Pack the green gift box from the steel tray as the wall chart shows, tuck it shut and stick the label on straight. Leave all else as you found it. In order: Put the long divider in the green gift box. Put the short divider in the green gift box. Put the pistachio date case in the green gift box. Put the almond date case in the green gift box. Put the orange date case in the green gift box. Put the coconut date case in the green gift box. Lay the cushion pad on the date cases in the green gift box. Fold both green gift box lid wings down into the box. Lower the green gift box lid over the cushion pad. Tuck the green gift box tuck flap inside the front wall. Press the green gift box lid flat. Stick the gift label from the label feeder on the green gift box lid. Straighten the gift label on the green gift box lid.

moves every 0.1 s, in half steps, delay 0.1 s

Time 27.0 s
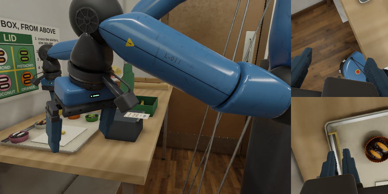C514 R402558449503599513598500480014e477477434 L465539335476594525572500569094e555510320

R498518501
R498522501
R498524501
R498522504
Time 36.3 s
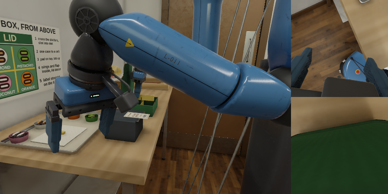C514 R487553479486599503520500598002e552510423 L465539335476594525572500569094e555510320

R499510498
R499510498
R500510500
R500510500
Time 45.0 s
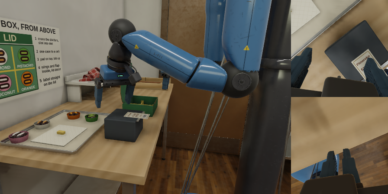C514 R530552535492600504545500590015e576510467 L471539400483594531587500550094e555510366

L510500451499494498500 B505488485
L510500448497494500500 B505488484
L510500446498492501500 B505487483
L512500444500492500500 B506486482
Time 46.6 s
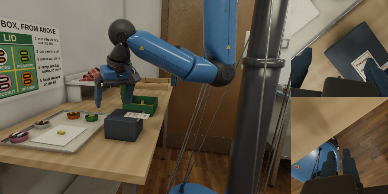C514 R548552563493600505559500581015e582510487 L471539400483594531587500550094e556509396

hold
hold
hold
L492502512499504498500
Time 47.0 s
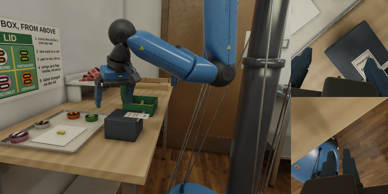C514 R548552562493600505559500581015e582510487 L471539400483594531587500550094e556509396

L484504521496508498493
L475508533493512498500
L467512542492516496489
L462514549493516498500
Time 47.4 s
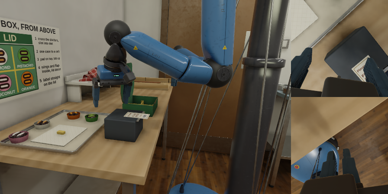C514 R548552562493600505559500581015e582510487 L468540404486595529590500545087e552510394

L460516553493516498496
L460516553495516497500
L459518551495514497496
L458520550494514499500
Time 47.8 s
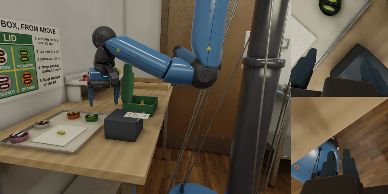C514 R548552562493600505559500581015e582510487 L459544416492597525594500533079e540510393

L455522549494514499497
L454526548496512498500
L455530546497510500500
L463532540498506501500
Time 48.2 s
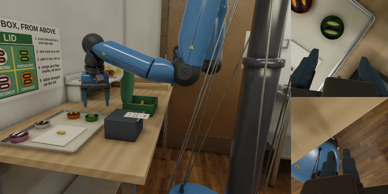C514 R548552562493600505559500581015e582510487 L449549427496598521597499523072e527509396

L471532534498504501496
L482530525
L490524516
L496514508
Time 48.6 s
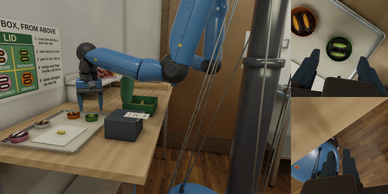C514 R548552562493600505559500581015e582510487 L442556434496598520598500519068e520508399

hold
hold
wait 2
L500506500
L500512500
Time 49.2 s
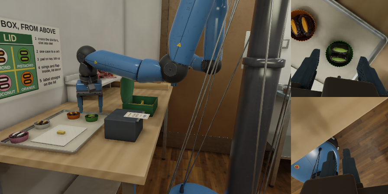C514 R548552562493600505559500581015e582510487 L442558436496598520598500519068e520508400

L500516500
L501518502
L501520502
L500520503
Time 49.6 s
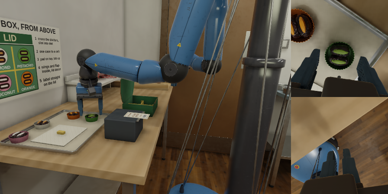C514 R548552562493600505559500581015e582510487 L442562436496598520598500519068e520508400

L500518503
L500514503
L500506503
hold
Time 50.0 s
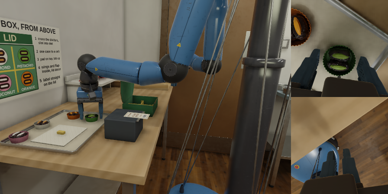C514 R548552562493600505559500581015e582510487 L442566436496598520598500519068e520508400

hold
L500500500500500500497
L500500500500500500508
hold
L500500500500500500497
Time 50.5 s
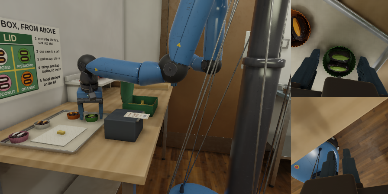C514 R548552562493600505559500581015e582510487 L441566437496598520598500519066e520508400

hold
hold
L500498500500500500496
L500498500500500500497
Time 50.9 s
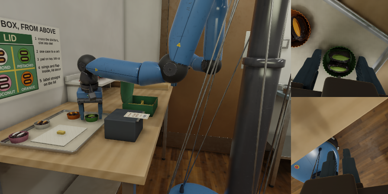C514 R548552562493600505559500581015e582510487 L441566437496598520598500519062e520508400

hold
L500500500500500500497
hold
L502500499500500500497
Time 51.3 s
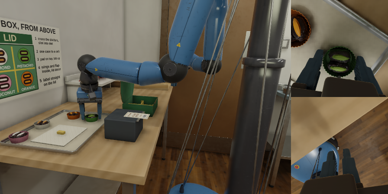C514 R548552562493600505559500581015e582510487 L441566437496598520598500519057e520508400

hold
L500500500500500500497
hold
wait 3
L500486500
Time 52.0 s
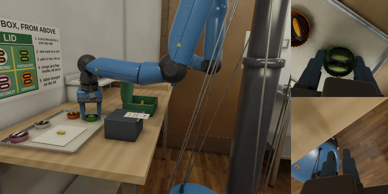C514 R548552562493600505559500581015e582510487 L441566437496598520598500519053e520508400

L500472497
L502460496
L503456495
L505454491500496500500
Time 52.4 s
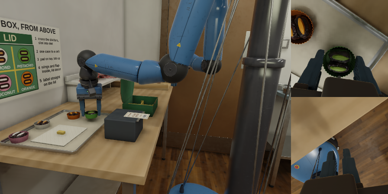C514 R548552562493600505559500581015e582510487 L442561436496598520598500519053e520508400

L510454484500492500500
L521454475500482500500
L532456469500472500500
L539464471500466500500
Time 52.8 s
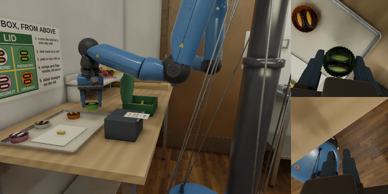C514 R548552562493600505559500581015e582510487 L444550433494598520596500527053e523508398

L543476480502464499500
L545488489502466499500
L546494496499468498500
L547496501499470498500
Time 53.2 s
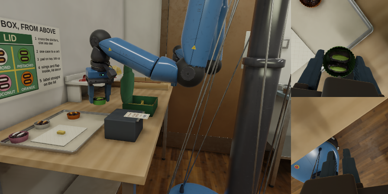C514 R548552562493600505559500581015e582510487 L454544428489598518586500551053e533510395

L548496500500470500500
L550496498500470500500
L550496498500470500500
L546498499500470500500
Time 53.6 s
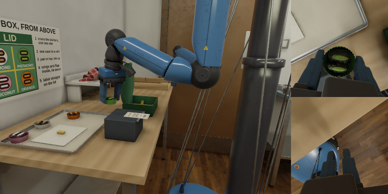C514 R548552562493600505559500581015e582510487 L464544428485598514571500570053e544510392

L542500502502470499500
L539502507502468499500
L538502515500466500500
L536504535500464500500
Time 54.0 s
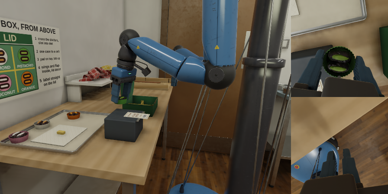C514 R548552562493600505559500581015e582510487 L474543428482598511552500585053e552509387

L534506555500466500500
L528510570500470500500
L522512578502476499500
L517512581502484499500
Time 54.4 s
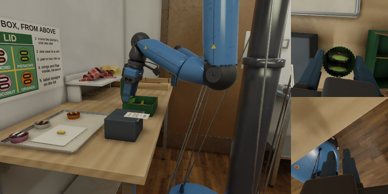C514 R548552562493600505559500581015e582510487 L481545439479598505529501596053e550509385

L511510584502490499500
L508512589502494499500
L506512593502496499500
L504512592
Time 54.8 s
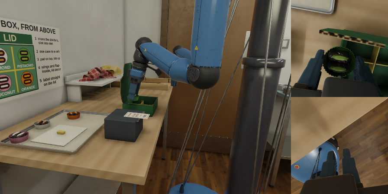C514 R548552562493600505559500581015e582510487 L484548458479598504519500598053e541510393

L504514584
L502514576
L501510566
L501508556500500500500
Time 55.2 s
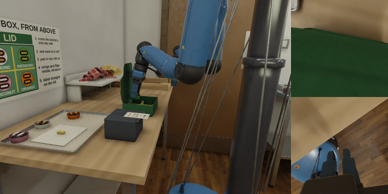C514 R548552562493600505559500581015e582510487 L485551477480598504519500598053e534509406

L499508547
L500506538
L500504528
L500502516
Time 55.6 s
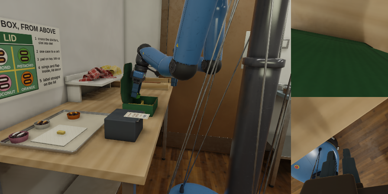C514 R548552562493600505559500581015e582510487 L485553488480598503518501598053e531507415

L501500504
hold
hold
L502504499
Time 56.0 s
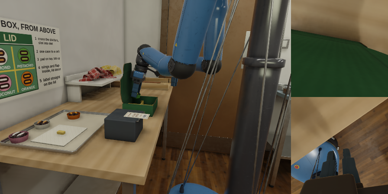C514 R548552562493600505559500581015e582510487 L485553490480598503518500598053e530507416

L503510500
L503512500500502500500
L503514500
L503514500
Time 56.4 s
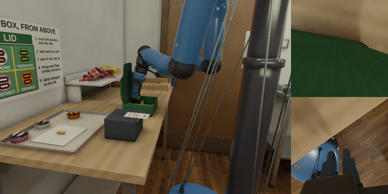C514 R548552562493600505559500581015e582510487 L485555490480598504519500598053e530507416

L502514499
L502512499
L502510499
L500506500
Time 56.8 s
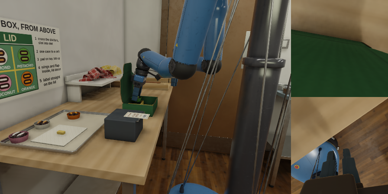C514 R548552562493600505559500581015e582510487 L486558490480598504519500598053e531507415

hold
hold
hold
L500502500
L500506500
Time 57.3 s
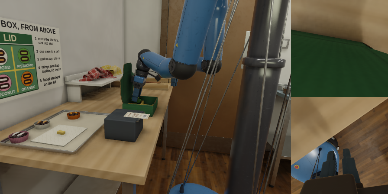C514 R548552562493600505559500581015e582510487 L486559490480598504519500598053e531507415

L502510499
L502510499
L500510497
L499506496
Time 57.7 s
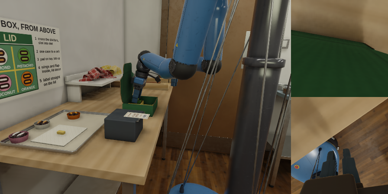C514 R548552562493600505559500581015e582510487 L486561490480598504519500598053e531507415

L499504496
L499504498
L500506500
L500506500
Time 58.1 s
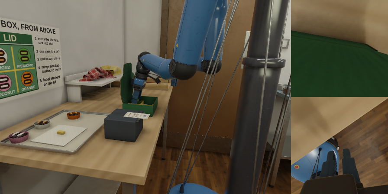C514 R548552562493600505559500581015e582510487 L486563489480598504519500598053e531507414

L500498500
hold
L500498500
hold
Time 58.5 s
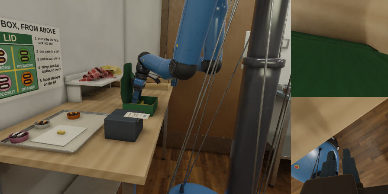C514 R548552562493600505559500581015e582510487 L486563489480598504519500598053e531507414

hold
hold
hold
L500502500
hold
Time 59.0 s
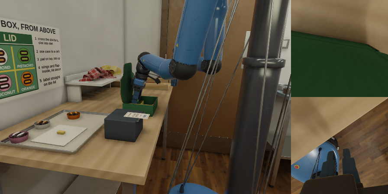C514 R548552562493600505559500581015e582510487 L486563489480598504519500598053e531507414

L500502500
L500504500
L500504500
L500504500
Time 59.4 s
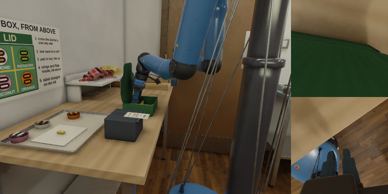C514 R548552562493600505559500581015e582510487 L486564489480598504519500598053e531507414

L502504499
L502504499
L500504500
L500504500
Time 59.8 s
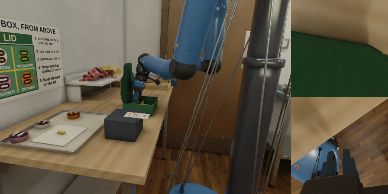C514 R548552562493600505559500581015e582510487 L486565489480598504519500598053e531507414

L500504500
L500504500
L500504500
L500504500
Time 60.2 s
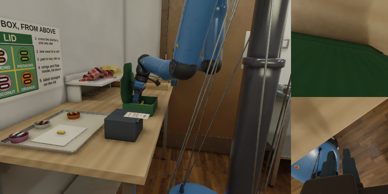C514 R548552562493600505559500581015e582510487 L486566489480598504519500598053e531507414

hold
hold
L500500500500500500504
hold
hold
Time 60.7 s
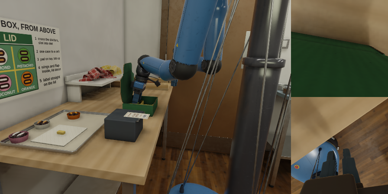C514 R548552562493600505559500581015e582510487 L486566489480598504519500598053e531507414

hold
hold
hold
L500484500
L500468500
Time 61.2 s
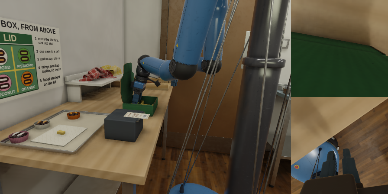C514 R548552562493600505559500581015e582510487 L486566489480598504519500598057e531507414

L502458499
L505452496
L505454491
L506460482
